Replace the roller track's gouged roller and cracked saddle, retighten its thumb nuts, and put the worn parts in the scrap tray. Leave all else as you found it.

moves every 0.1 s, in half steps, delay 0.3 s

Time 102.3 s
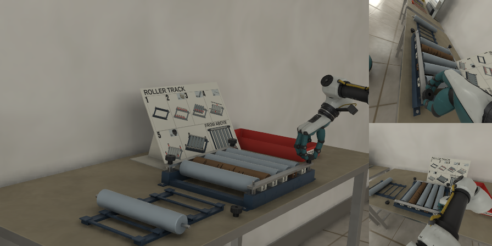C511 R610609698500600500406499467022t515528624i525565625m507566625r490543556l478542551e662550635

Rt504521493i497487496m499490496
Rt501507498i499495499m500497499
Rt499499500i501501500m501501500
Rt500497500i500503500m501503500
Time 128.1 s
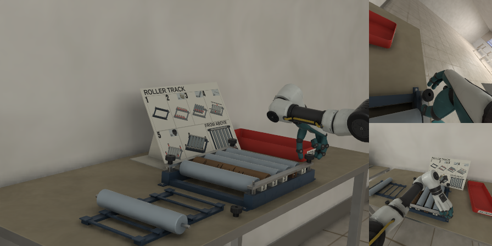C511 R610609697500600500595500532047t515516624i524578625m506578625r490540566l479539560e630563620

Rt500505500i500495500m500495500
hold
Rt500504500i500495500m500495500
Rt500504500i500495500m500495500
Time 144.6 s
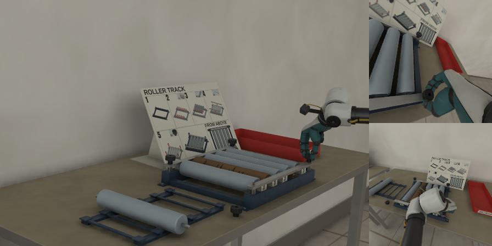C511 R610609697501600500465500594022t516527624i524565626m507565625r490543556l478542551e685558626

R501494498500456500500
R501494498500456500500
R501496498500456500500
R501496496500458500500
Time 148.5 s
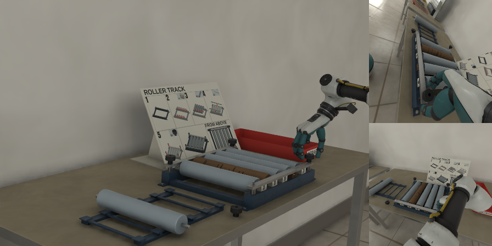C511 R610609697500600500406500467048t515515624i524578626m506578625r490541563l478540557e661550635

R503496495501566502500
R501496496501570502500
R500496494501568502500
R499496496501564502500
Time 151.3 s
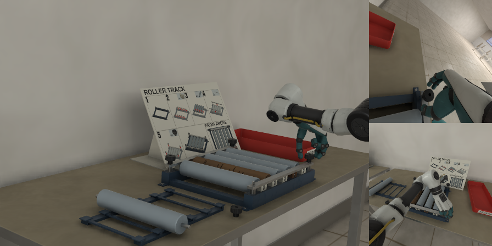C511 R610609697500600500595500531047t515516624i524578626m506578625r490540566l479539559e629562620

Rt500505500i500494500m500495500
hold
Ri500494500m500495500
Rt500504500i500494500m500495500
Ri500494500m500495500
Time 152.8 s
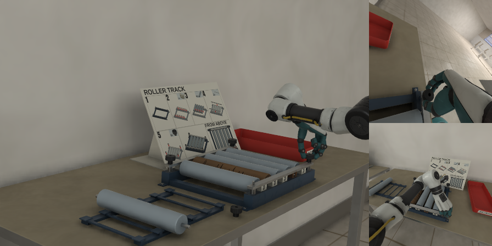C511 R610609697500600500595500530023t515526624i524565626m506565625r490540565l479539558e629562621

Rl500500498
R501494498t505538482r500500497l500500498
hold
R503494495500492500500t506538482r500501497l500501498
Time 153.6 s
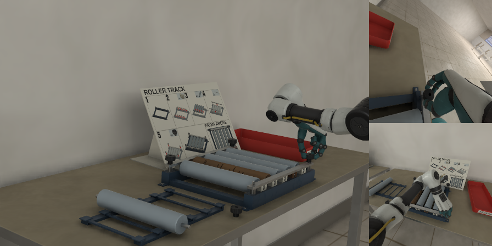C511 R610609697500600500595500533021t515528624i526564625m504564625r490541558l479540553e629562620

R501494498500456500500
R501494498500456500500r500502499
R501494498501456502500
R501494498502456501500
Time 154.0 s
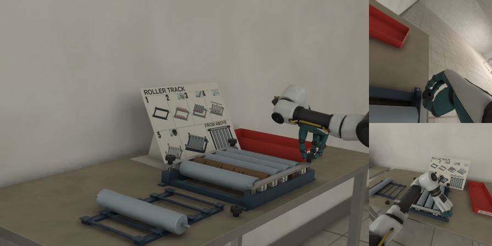C511 R610609697500600499584500554021t517528624i526564626m503563625r490542556l478541551e636567619

R501492498500456500500
R501492498500456500500
R501494498500456500500t502539482
R501492498501456502500
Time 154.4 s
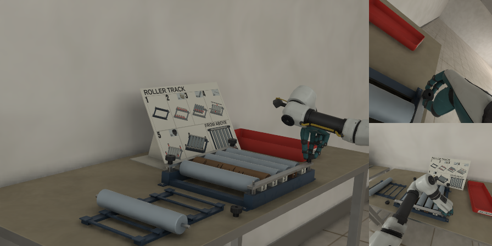C511 R610609697500600500565500576021t517528624i525564626m503563625r490543556l478541551e646572618

R501492498500458500500
R501492498500458500500
R501492498500456500500
R501492498501456502500
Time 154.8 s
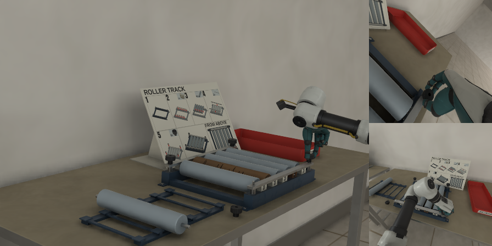C511 R610608697500600500541500591021t517528624i525564626m503563625r490543556l478541551e657573619

R501492498501456502500
R501492498500456500500
R501492498500456500500t501539482i495476490
R501492498500458500500
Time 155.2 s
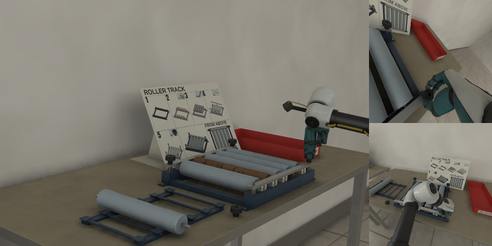C511 R610608697500600500513500599021t517528624i526564626m503563625r490543556l478541551e668570621

R501492498501456502500
R501492498501456502500
R501492498501456502500
R501492498500458500500
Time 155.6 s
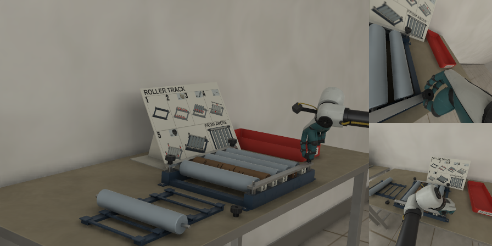C511 R610608697501600500485500599020t515528624i528563625m503563625r490543556l478541551e679564624

R501492498500458500500i492476490m502480490
R501492498500456500500
R501490498500456500500
R501490498500456500500t507539482i490477489m498480491
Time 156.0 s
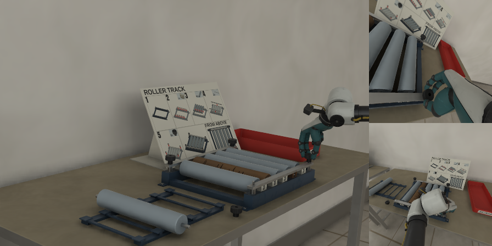C511 R610608697500600500457500590020t514528624i528562625m504564625r490543556l478541551e687554628

R501490498501458502500
R501490498499456502500t511539482
R501490498498458501500m499478490
R501490498500456500500
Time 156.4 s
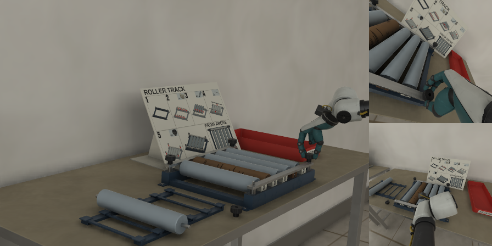C511 R610608697501600500433500574019t510528624i530560625m507566626r490543556l478541551e691545631

R501490498500456500500t511539481i490477489
R501490498500456500500
R501490498500458500500
R501490498500458500500t509540481i495476489m500480490
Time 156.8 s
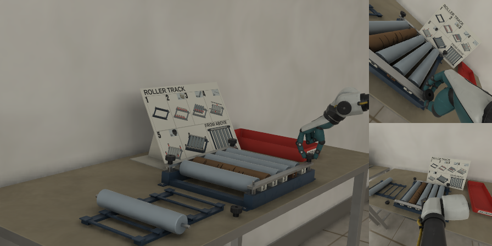C511 R610608697500600500415500552020t512528624i530560625m506565625r490543556l478541551e690539634

R503490497500456500500
R501490496500456500500
R502490493500456500500t504540481i492474488m499482491
R502490493500456500500
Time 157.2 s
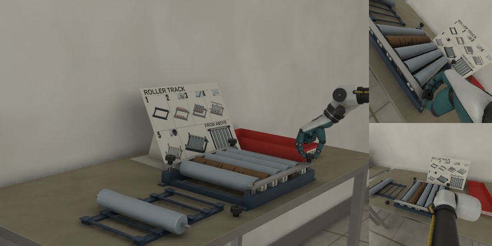C511 R610608698500600500404500527021t518527624i527563626m506564625r490543556l478541551e687541634

R502490493500456500500
R503490497501456498500i500476491
R505490497501456498500t500540481i502477492m499483492
R505490495499462498500
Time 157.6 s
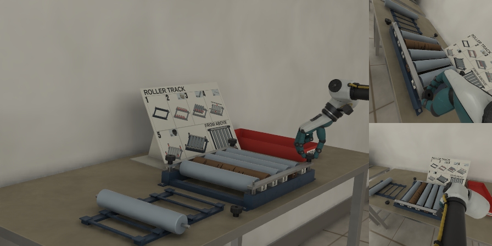C511 R609608698499600500400499498022t520527624i518565626m506563625r490543556l478541551e679547634

R505490495500472500500t496539481i501476490
R505490495500484500500t495538482i500475490
hold
Rt496539482i496475490
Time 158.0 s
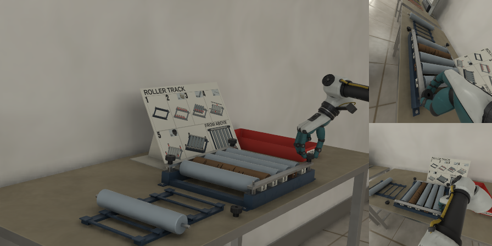C511 R609608698500600500404500471021t523528624i520565626m506563625r490543556l478541551e666550635

R503490495
hold
R501492498t498523492i501485495m500489495
R502496499t500503500i502497500m500499500
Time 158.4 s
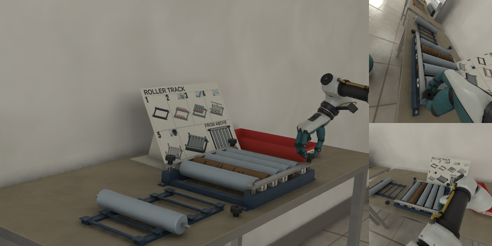C511 R610608697499600500406499466022t518527624i521565626m506565625r490543556l478541551e662550635

R502498499502508499500t500498500i502502500m500502500
R504498499501524498500t500497500i501504500m500504500
R504500499501542498500t499493499i501508499m500509500r500499502l500499501
R503498497500558500500t497488499i502513499m500514499r500498504l500499503
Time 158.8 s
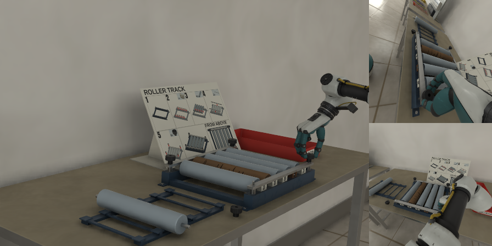C511 R610608697499600500406499467025t519525625i521566626m506565626r490543556l478541551e662550635

R503498495501568502500t497492500i502512499m500509500r500497505l501498506
R500496492501570502500i502505500m500503500r500499506
R498496492500568500500t498500500i501499500l500500503
R498496494500564500500t499501500i500497500r500501503l500500503
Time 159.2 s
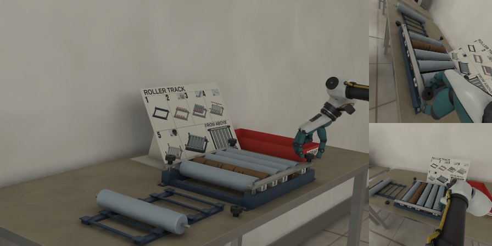C511 R610608698501600500400501495046t517516624i522577626m506577625r490542558l478540553e673549635

R499496496501564502500r500500502l500500502
R497496497501562502500i500499500r500500502
R497496497501566502500l500500501
R499496496501570502500r500499501
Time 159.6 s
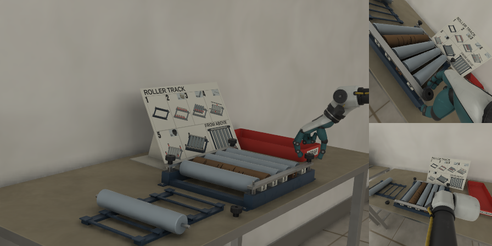C511 R610608698501600500408501538048t515515624i524579625m506578625r490541564l479539558e687542634

R499498496500574500500r500499501
R499496496500578500500
R499496496500584500500
R499496498502588499500
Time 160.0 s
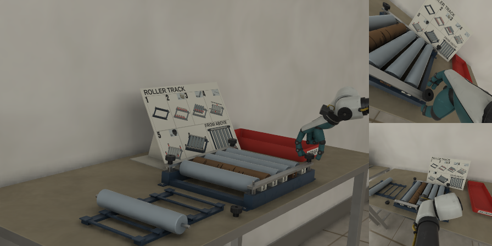C511 R610608697500600500432500573047t515515624i524578625m506578625r490540566l478539559e691542632

R499498498500588500500
R499500498500588500500
R499498498499588498500
R497498497499588498500
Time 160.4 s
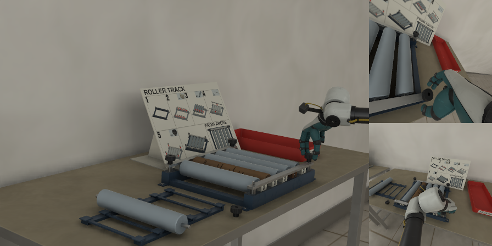C511 R610608697500600500481500598047t515515624i524578625m506578625r490540566l478539559e684558626

R497498495499590498500
R498498494499588498500
R499498496498588499500
R499498498498588499500
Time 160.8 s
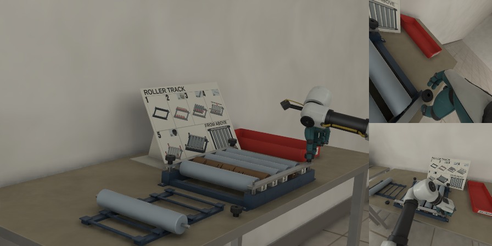C511 R610608698499600500537500593047t515515624i524578625m506578625r490540566l478539559e664571620

R499498496499584498500
R498496494499570498500
R500496494500550500500
R503494495500528500500
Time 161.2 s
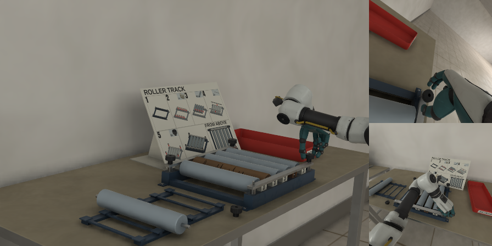C511 R610608698499600500582501557047t515515624i524578625m506578625r490540566l478539559e642570619

hold
hold
hold
Rt500501500i500499500m500499500
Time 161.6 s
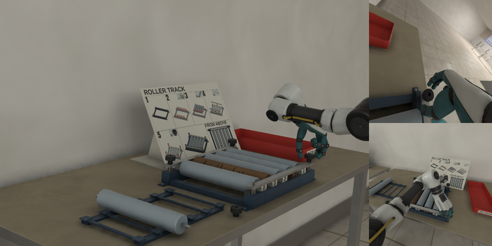C511 R610608697500600500595500530047t515515624i524578625m506578625r490540566l478539559e629562620

Rt500505500i500495500m500495500
hold
Rt500504500i500495500m500495500
Rt500504500i500495500m500495500
Rt500504500i500495500m500495500
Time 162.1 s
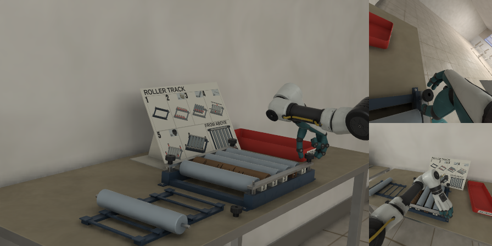C511 R610608697500600500595500530042t515518624i524575625m506575625r490540566l478539559e629562620

Rt500504500i500495500m500495500
R501496498t500504500i500495500m500495500
Rt500504500i500495500m500495500
Rt499500500i500499500m500499500
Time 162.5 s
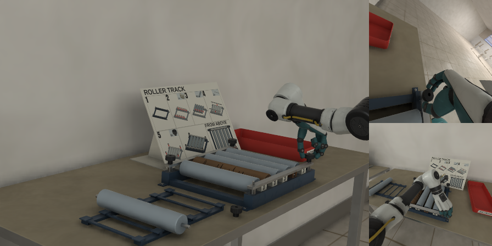C511 R610608697500600500595500530031t515523624i524569625m506569625r490540566l478539559e629562621

Rt501517496i499492498m500492497r500500498l501500499
Rt503532488i498485495m500485493r500500497l501500497
Rt505540482i497480492m499481490
Rr500500497l500500497
Rt504539482i497478492m500479490r500500497
Rm501480491l500500498
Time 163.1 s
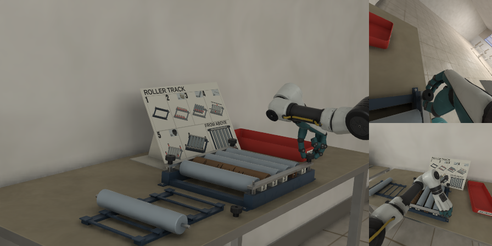C511 R610608697500600500595500530024t515526624i524565625m506565625r490540564l479539558e629562621

Rr500500497l501501498
hold
R501496498500498500500t507539482i495480492r500501497l500501498
R501496496500492500500
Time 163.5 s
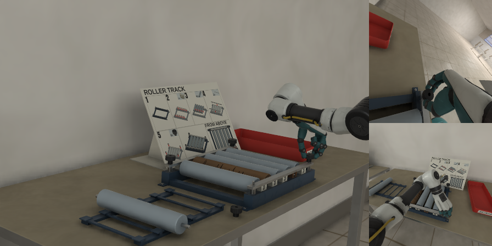C511 R610608697500600500595500530022t514528624i526564625m507565625r490540561l479539555e629562620

R501496496500482500500
R501496498500470500500t508539482m499479490r500501499l500501498
R501496498500462500500
R501496498500458500500
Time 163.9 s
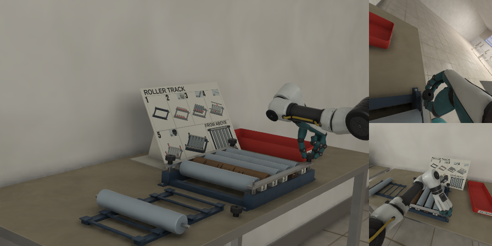C511 R610608697500600500595500532022t514528624i526564625m506565625r490541558l479541553e629562620

R501494498501456502500i495479492r499501499
R501494498501456502500
R501494498500456500500
R501496498500456500500
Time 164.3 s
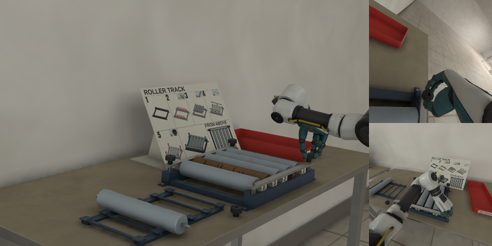C511 R610608697500600500585500552022t515527624i526564625m507565625r490541557l478542551e637568619

R501496498500456500500
R501496498501458502500
R501496496500458500500
R501496498500456500500
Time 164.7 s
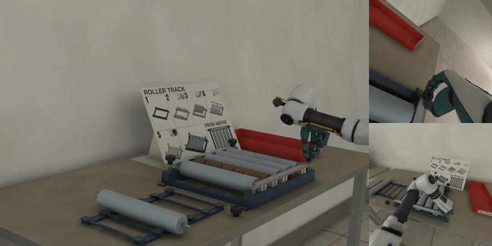C511 R610608697500600500567500575022t516527624i525565625m507565625r490542556l478542551e647572618

R499496498500456500500
R499494498501456502500
R499494498501458502500
R499494498501458502500
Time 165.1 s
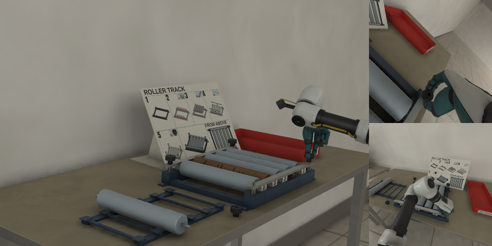C511 R610608697501600500543500590022t516527624i524565625m507565625r490542556l478542551e658573619

R499496496500456500500
R499496496500456500500
R499496498500456500500
R499496498501458502500
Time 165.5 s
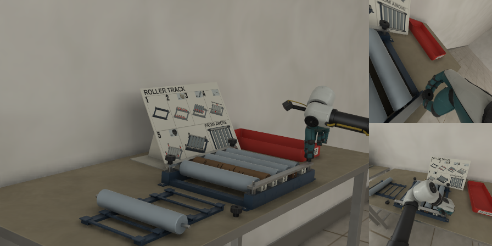C511 R610608697500600500516500599022t516527624i524565625m507565625r490542556l478542551e669570621

R501496496501458502500t507540481r500501499
R501496496500456500500
R499496496500456500500
R499496496500456500500
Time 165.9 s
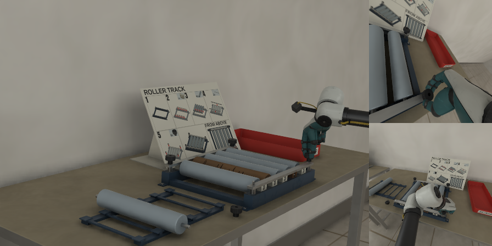C511 R610608697500600500487500599022t516527624i524565625m507565625r490542556l478542551e679563624

R499494496500458500500
R499494496498458501500t504539482i496477491
R499494496498456501500
R499496496499456502500
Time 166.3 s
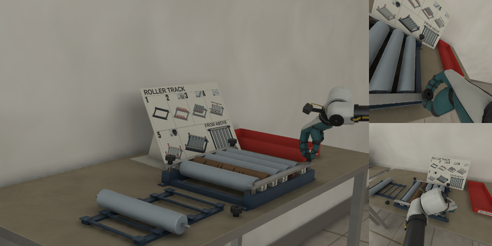C511 R610608697501600500459500591022t518528624i524565626m507565625r490543556l478542551e687553628

R501496496501456502500
R501494496500458500500
R501494498500458500500
R499494496500456500500
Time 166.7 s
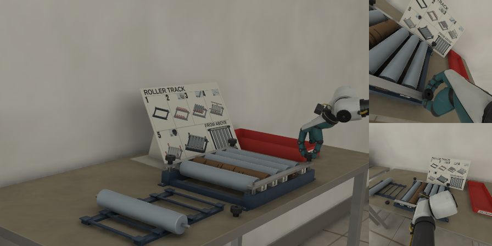C511 R610608697500600500435500576022t518528624i524565626m507565625r490543556l478542551e691543632

R501494498500456500500
R501494498500456500500
R501496498498458501500
R501496496500456500500
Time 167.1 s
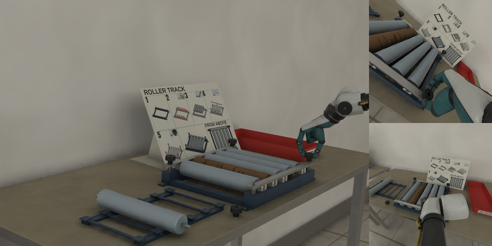C511 R610607697500600500416500554022t518528624i524565626m507565625r490543556l478542551e690538634

R501496496500456500500t503539482i496478491
R501496496500456500500
R501496496500456500500
R501496496500456500500
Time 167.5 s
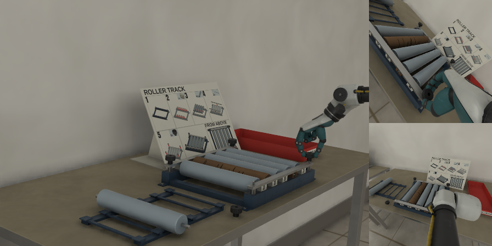C511 R610607698500600500404500529022t518528624i524565626m507565625r490543556l478542551e687541634

R501496496499456498500
R501496496499456498500t502539482
R501494496502458499500
R503494495502464499500
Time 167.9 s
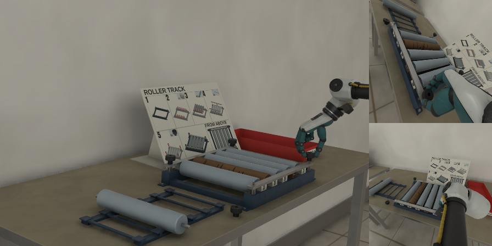C511 R610607698500600500400500500022t518527624i523565626m507565625r490543556l478542551e679546635

R503494495500474500500
hold
hold
Rt501539482i498478491
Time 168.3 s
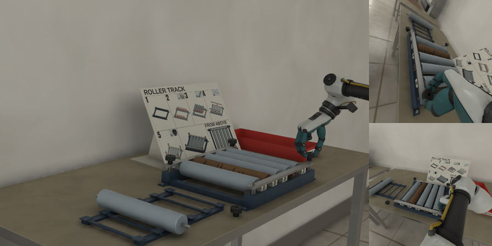C511 R610607698500600500404500473022t518528624i523565626m507565625r490543556l478542551e667549635

hold
hold
R501496496
R501494496t505539482i496480492
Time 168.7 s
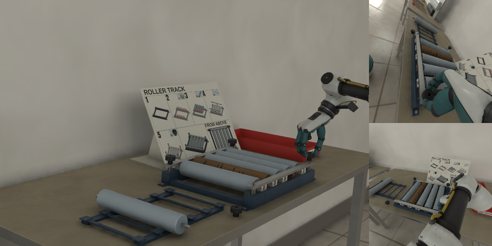C511 R610607697500600500406500467022t517528624i523565625m507565625r490543556l478542551e663549636

R501488496
R501480496
R501472496
R501468496t507539482m498478490
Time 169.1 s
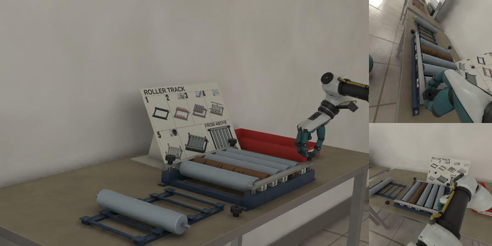C511 R610607697500600500406500467022t513528624i525564625m507565625r490543556l478542551e663549636

R504466501500508500500
R506470507500520500500
R507482512500532500500
R509492516500538500500
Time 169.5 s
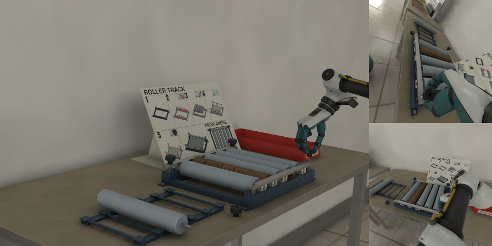C511 R610603698500600500406500467022t513528624i524564625m507565625r490543556l478542551e664548636

R509500518500540500500
R510500520502542499500t507539482
R510500520502542499500
R510500520501542502500
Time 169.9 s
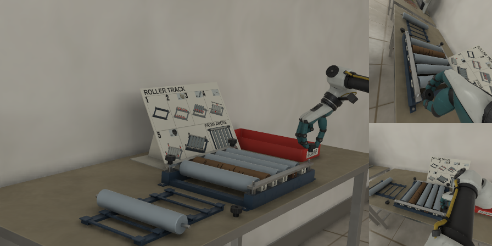C511 R611600700500600500401500484022t514528624i524564625m508565625r490543556l478542551e671546636

R510498520501542502500
R510500520500542500500
R510500520502542499500
R508502521502542499500
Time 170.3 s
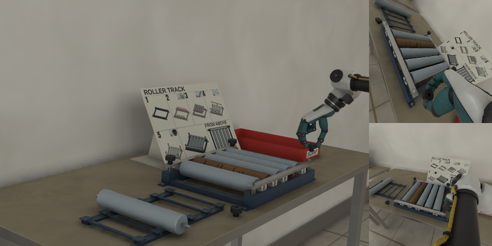C511 R613601705500600500401500512022t516527624i524564625m508565625r490543556l478542551e678544636

R507500519502542499500
R507502519500542500500
R509510518500542500500
R510520520500542500500
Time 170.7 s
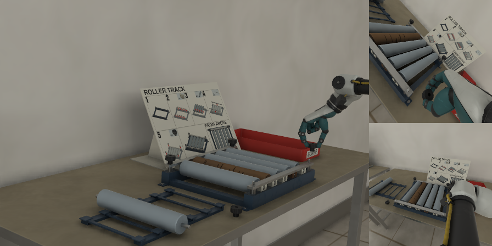C511 R614602710500600500408500539022t516527624i524564625m508565625r490543556l478542551e682542635

R510532520500542500500
R510538520502540499500
R509544516502538499500
R506546513502530499500
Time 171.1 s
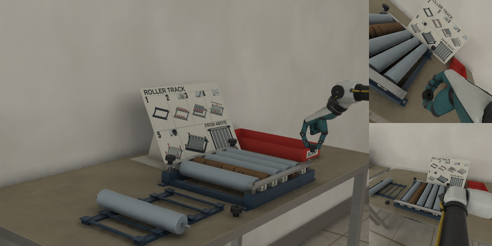C511 R616604714500600499422500563022t516527624i524564625m508565625r490543556l478542551e682546634

R502550506500518500500
R501554502
R499546498
R501534496502500499500
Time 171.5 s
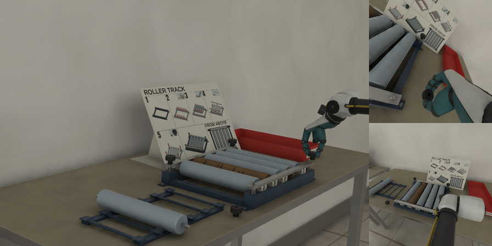C511 R618612718500600500439500580022t516527624i524564625m508565625r490543556l478542551e676555631

R501522496
R503516495
R501512496
R501508496
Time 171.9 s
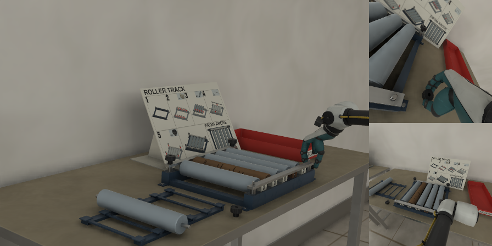C511 R618622719500600499442500581022t516527624i524564625m508565625r490543556l478542551e670560629

R499504496
hold
hold
R501500496t504529489i498486495m498484493
